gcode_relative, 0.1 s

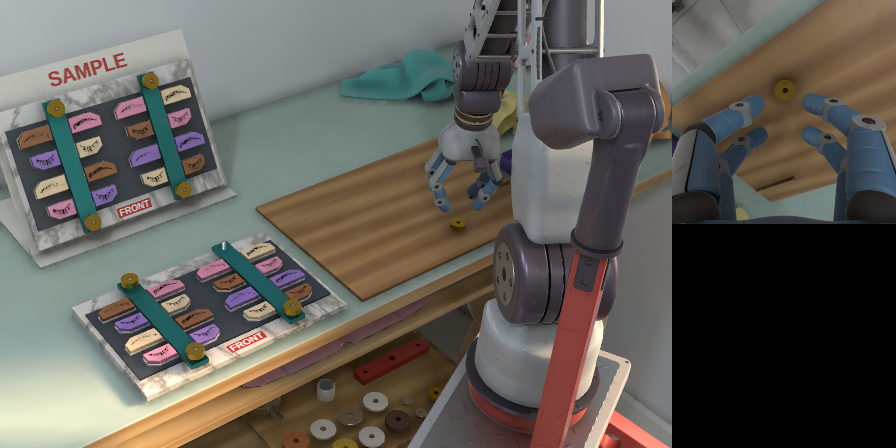R 534 -351 62, 4 -5 -100, 81 59 0, 36, tips 19 -26 147, 18 26 147, -18 26 147, -18 -26 146. Base. Camera 94 1056 1051, 34 -73 -59, -89 -46 5

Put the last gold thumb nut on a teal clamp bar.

G91 G1 X-0.3 Y-0.4 Z-8.1 A0.0 B0.0 C0.0 S35.8
